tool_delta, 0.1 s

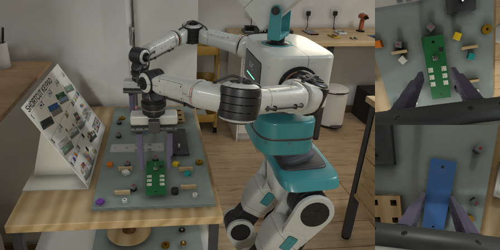R -173 621 1384, 0 100 0, -100 0 4, 57. L -89 584 980, 0 100 0, 100 0 8, 68. Base. Camera 653, 0 42 91, 100 -1 0

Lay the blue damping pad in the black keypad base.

R500500466500500500494 L500500500500500500500
